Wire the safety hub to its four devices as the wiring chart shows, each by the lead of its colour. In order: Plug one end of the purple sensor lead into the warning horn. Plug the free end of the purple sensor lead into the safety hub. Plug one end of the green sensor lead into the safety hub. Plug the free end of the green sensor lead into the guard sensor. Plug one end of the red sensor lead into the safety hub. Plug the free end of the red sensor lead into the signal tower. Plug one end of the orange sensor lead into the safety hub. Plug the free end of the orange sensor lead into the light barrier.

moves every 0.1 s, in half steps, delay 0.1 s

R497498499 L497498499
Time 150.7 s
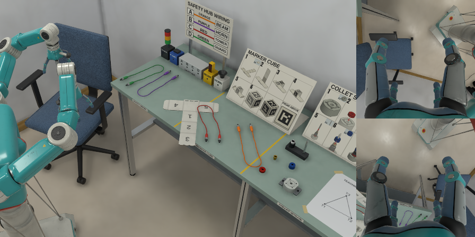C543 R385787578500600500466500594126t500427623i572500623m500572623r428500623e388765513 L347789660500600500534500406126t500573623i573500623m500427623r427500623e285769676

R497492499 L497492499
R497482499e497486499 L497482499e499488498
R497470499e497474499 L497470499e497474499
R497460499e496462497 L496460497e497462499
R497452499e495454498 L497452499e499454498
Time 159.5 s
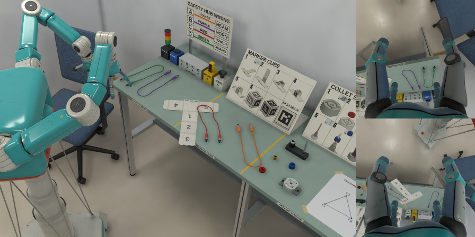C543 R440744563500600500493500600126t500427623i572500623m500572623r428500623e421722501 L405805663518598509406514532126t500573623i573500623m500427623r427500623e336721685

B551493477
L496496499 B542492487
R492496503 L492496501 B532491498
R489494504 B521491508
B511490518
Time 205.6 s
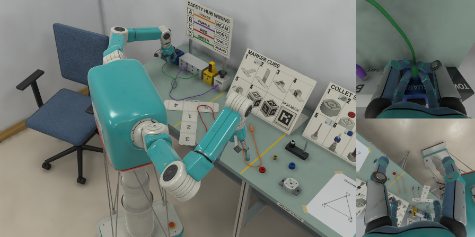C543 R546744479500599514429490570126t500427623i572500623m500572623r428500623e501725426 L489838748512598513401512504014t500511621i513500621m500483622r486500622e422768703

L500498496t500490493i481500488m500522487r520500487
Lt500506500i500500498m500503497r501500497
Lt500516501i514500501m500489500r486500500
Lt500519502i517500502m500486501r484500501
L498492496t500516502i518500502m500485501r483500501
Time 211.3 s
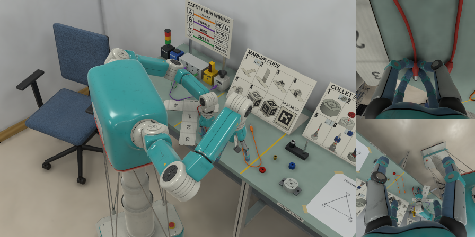C543 R546744478500599514429490570126t500427623i572500623m500572623r428500623e501725426 L537844592499599490578507562015t500513622i513500622m500485622r485500622e494789656

hold
hold
L496472502
L494442505
L494420514500492500500t500485492i478500487m500524486r523500487
L490410525500482500500t500486492i479500488m500523487r521500488
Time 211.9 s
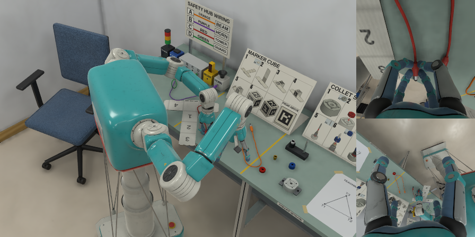C543 R546744478500599514429490570126t500427623i572500623m500572623r428500623e501725426 L535832595499599490576507565015t500513622i514500622m500485623r485500622e495784659

L482406549500466500500
L472410574498448501500t500484491i478500486m500524485r523500486
L469424594498438501500t500482489i475500483m500527482r526500483
L467440604498434501500t500480487i472500480m500530479r529500480
L469458603500432500500t500479486i471500479m500531478r530500479
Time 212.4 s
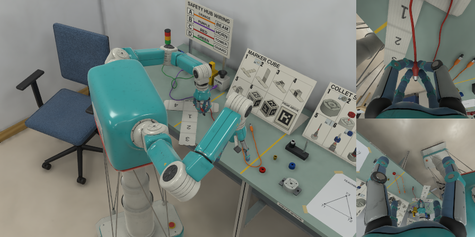C543 R546744479500599514429490570126t500427623i572500623m500572623r428500623e501725426 L529812618506599490532508594015t500513622i513500622m500485623r485500622e485777677

L469474598500432500500
L469482598498430501500
L472484599499430498500t500482488i474500482m500528481r527500482
L474488600499430498500t500486492i480500488m500522487r522500488
L478494598500432500500
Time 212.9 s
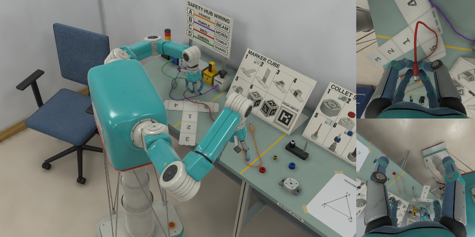C543 R546744479500599514429490570126t500427623i572500623m500572623r428500623e501725426 L522808643512599494473509596015t500513622i513500622m500485623r485500622e464774694

L477500597500432500500r522500487
L476504595500432500500
L475506593502432499500
L474508591502432499500
L477516597501432497500
